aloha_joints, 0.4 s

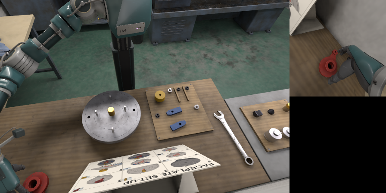R joints 44 62 -33 59 84 -59 -33, 598 -511 67, -1 0 -100, 97 26 0, 96, tips 15 -12 123, 23 105 124, 6 102 125, -10 40 66, -21 39 59. Torso joints 749. Base. Camera 806 -144 734, -55 19 -82, 30 95 2
[0.766, 1.074, -0.579, 1.037, 1.471, -1.036, -0.571, 1.00, 0.015, -0.012, 0.123, 0.023, 0.105, 0.124, 0.006, 0.102, 0.125, -0.010, 0.040, 0.066, -0.021, 0.039, 0.059, 0.749, 0.000, 0.000, 0.000]

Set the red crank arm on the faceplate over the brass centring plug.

[0.762, 1.067, -0.579, 1.026, 1.471, -1.028, -0.580, 1.00, 0.015, -0.007, 0.124, 0.024, 0.102, 0.125, 0.006, 0.104, 0.125, -0.010, 0.040, 0.066, -0.021, 0.039, 0.059, 0.749, 0.000, 0.000, 0.000]
